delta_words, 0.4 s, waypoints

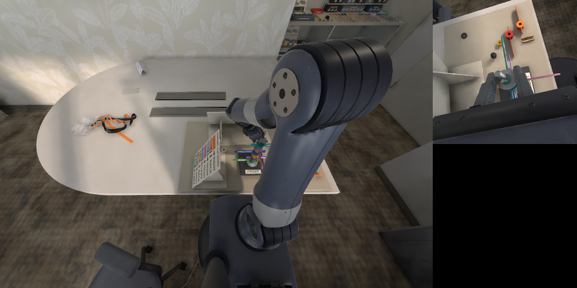R 216 530 392, 63 77 4, 6 -1 -100, 32. Base. Head 0 56. Camera 818, 0 83 56, 100 0 0

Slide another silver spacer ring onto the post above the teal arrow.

R down 11 close 31 B500500500
